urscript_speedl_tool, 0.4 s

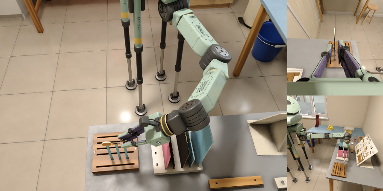R -66 739 349, -80 59 -3, -8 -5 100, 15. Base. Camera 924, -1 81 58, 100 1 0

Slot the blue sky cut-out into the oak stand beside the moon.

speedl(in_tool([-0.021, 0.016, -0.107, 0.40, 0.03, -0.28]), a=5)
rq_move(223)
set_base([0.000, 0.000, 0.000])
